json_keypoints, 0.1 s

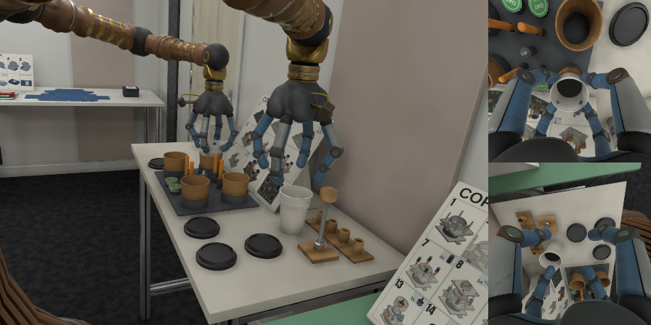R 617 -383 208, 1 0 -100, -60 80 -1, 101, tips 0 -60 179, 60 0 178, 0 60 179, -60 0 178. L 616 106 111, 0 -1 -100, -78 62 0, 68, tips 0 42 178, 42 0 179, 1 -46 178, -45 -1 178. Base. Camera 222 -972 453, 41 85 -33, 91 -41 9
{"right": {"points": [616.4, -382.5, 328.1, 653.6, -431.0, 208.5, 581.2, -334.1, 207.8], "thumb": [0.0, -60.4, 178.6], "index": [59.9, 0.1, 178.3], "middle": [-0.1, 60.2, 178.6], "ring": [-60.2, -0.2, 178.3]}, "left": {"points": [616.1, 106.2, 230.7, 581.4, 133.0, 110.5, 650.7, 78.3, 110.8], "thumb": [0.0, 42.3, 178.3], "index": [42.4, 0.2, 178.6], "middle": [0.6, -45.5, 178.3], "ring": [-44.5, -0.5, 178.2]}, "base": [0.0, 0.0, 0.000]}

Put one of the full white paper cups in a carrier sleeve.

{"right": {"points": [616.3, -382.2, 328.2, 653.5, -430.9, 208.6, 581.1, -334.0, 207.8], "thumb": [0.0, -60.5, 178.6], "index": [60.2, 0.2, 178.3], "middle": [-0.1, 60.3, 178.6], "ring": [-60.5, -0.2, 178.3]}, "left": {"points": [616.2, 106.0, 230.2, 580.6, 133.3, 110.1, 651.1, 77.6, 110.2], "thumb": [0.0, 43.9, 178.3], "index": [44.0, 0.2, 178.7], "middle": [0.6, -46.5, 178.4], "ring": [-46.1, -0.5, 178.2]}}
